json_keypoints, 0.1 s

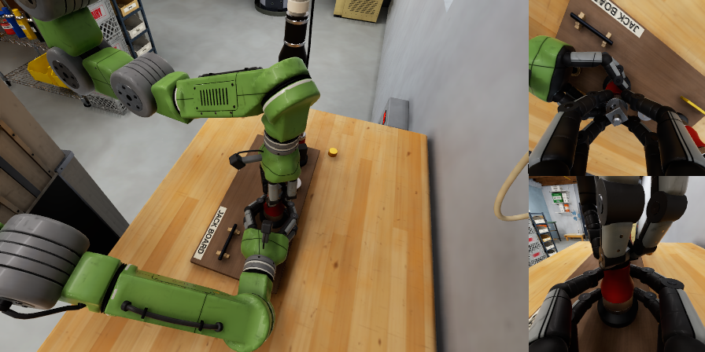R 484 34 64, 9 98 -18, 100 -9 0, 27, tips 18 -21 146, 18 22 146, -18 29 146, -18 -28 146. L 486 37 114, 0 0 -100, -32 95 0, 10, tips 19 13 146, 18 -13 146, -18 -6 146, -18 7 145. Base. Camera 488 -290 589, -5 61 -79, 99 11 2
{"right": {"points": [473.8, -83.2, 85.6, 460.7, 36.4, 63.9, 507.4, 32.4, 64.1], "thumb": [18.1, -20.9, 145.8], "index": [18.4, 22.0, 146.0], "middle": [-18.4, 29.3, 145.7], "ring": [-18.4, -28.2, 145.6]}, "left": {"points": [486.7, 36.6, 234.4, 481.6, 51.1, 114.4, 491.1, 22.9, 114.3], "thumb": [18.8, 12.7, 146.0], "index": [18.4, -13.0, 145.7], "middle": [-18.4, -6.2, 145.6], "ring": [-18.4, 7.0, 145.0]}, "base": [0.0, 0.0, 0.000]}

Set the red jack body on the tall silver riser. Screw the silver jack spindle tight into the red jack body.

{"right": {"points": [474.0, -83.2, 84.5, 468.2, 35.8, 63.1, 500.1, 33.1, 63.3], "thumb": [18.7, -8.0, 141.0], "index": [19.4, 3.3, 139.2], "middle": [-17.4, 11.4, 140.8], "ring": [-17.4, -10.2, 140.6]}, "left": {"points": [485.9, 35.9, 234.5, 486.7, 46.3, 114.6, 484.7, 26.4, 114.5], "thumb": [17.9, 0.8, 140.8], "index": [18.4, 5.1, 137.7], "middle": [-18.4, 8.9, 137.9], "ring": [-18.4, -6.1, 138.3]}, "base": [0.0, -0.1, 0.000]}
